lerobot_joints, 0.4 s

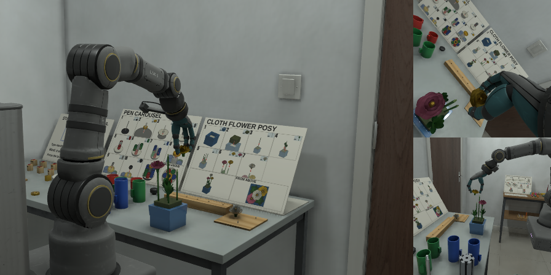R joints -4 3 11 103 -6 37 9, 509 116 231, 1 0 -100, 99 16 1, 36, tips 13 14 104, 18 63 105, 3 62 105. Torso joints 490. Base. Camera -529 -756 491, 79 59 -16, 61 -80 2
{"j1.pos": -3.7, "j2.pos": 3.3, "j3.pos": 10.7, "j4.pos": 102.7, "j5.pos": -6.4, "j6.pos": 37.0, "j7.pos": 8.9, "grip.pos": 45, "thumb_x.pos": 12.8, "thumb_y.pos": 13.7, "thumb_z.pos": 104.3, "index_x.pos": 17.7, "index_y.pos": 62.6, "index_z.pos": 105.0, "middle_x.pos": 3.2, "middle_y.pos": 62.2, "middle_z.pos": 105.4, "t1.pos": 490.3, "forward.pos": 0.0, "left.pos": 0.0, "turn_left.pos": 0.0}

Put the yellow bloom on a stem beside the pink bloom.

{"j1.pos": -4.8, "j2.pos": 2.5, "j3.pos": 11.5, "j4.pos": 107.2, "j5.pos": -7.6, "j6.pos": 33.7, "j7.pos": 11.0, "grip.pos": 42, "thumb_x.pos": 12.8, "thumb_y.pos": 15.6, "thumb_z.pos": 104.2, "index_x.pos": 17.5, "index_y.pos": 62.2, "index_z.pos": 105.7, "middle_x.pos": 3.2, "middle_y.pos": 62.0, "middle_z.pos": 104.6, "t1.pos": 490.3, "forward.pos": 0.0, "left.pos": -0.1, "turn_left.pos": 0.0}
